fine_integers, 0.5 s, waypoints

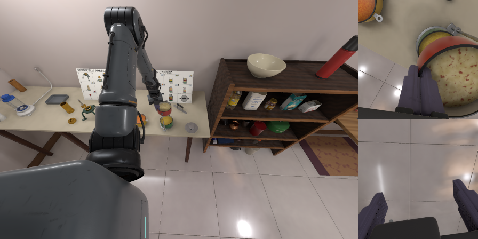R 573 -254 887, 0 0 -100, 0 -100 0, 94. L 119 703 992, 0 0 -100, 99 13 0, 5. Base. Head 80 52. Camera 173 74 1640, 11 60 -79, 98 -17 0
57338,-25371,88715,31412,2,1,9400,11852,70288,99223,-20668,-23610,12,489,0,0,0,13965,9091

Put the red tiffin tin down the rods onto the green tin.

57347,-25341,88716,31414,3,1,9400,12088,69666,97929,-20692,-23636,-45,0,-4,1,0,13949,9086
